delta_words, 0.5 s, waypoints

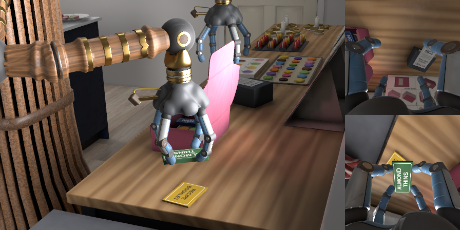R 3 495 1110, 1 100 0, 61 0 80, 76, tips 0 -49 178, 48 0 178, 1 47 178, -48 -1 178. L 165 405 1735, 0 100 0, -37 0 93, 152, tips 0 86 179, 87 0 178, 0 -86 179, -86 0 179. Base. Camera 1411, -2 34 94, 100 5 0

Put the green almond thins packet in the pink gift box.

R left 79 up 15 away 75 cw 11 close 15t500507498i490493497m493490497r509506498 L right 0 tipaway 0 open 1i500500500m499499500r500500500 B500500500
